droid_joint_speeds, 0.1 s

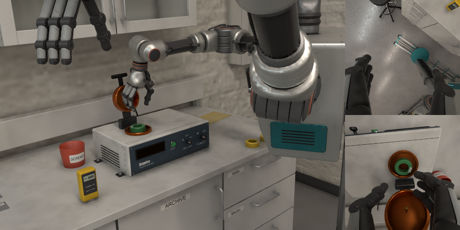R joints 95 40 -96 95 81 -85 -6, 688 -289 248, 19 -10 -98, 49 87 0, 63, tips 0 -41 145, 23 33 147, 0 39 146, -23 31 147. L joints 7 132 9 91 -46 102 -83, 382 453 568, 0 0 -100, 0 -100 0, 126, tips 0 76 145, 23 -74 147, 0 -74 147, -23 -74 147. Torso joints 836. Base. Camera -13 994 639, 38 -88 -29, -92 -38 -5

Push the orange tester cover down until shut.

[0.19, 0.14, 0.00, 0.46, -0.43, -0.12, 0.32, 0.50, 0.000, 0.000, 0.000, 0.000, 0.000, 0.000, 0.000, 0.000, 0.000, 0.000, 0.000, 0.000, 0.00, 0.00, 0.00, 0.00, 0.00, 0.00, 0.00, 0.00, 0.000, 0.000, 0.000, 0.000, 0.000, 0.000, 0.000, 0.000, 0.000, 0.000, 0.000, 0.000, 0.000, 0.000, 0.000, 0.00]
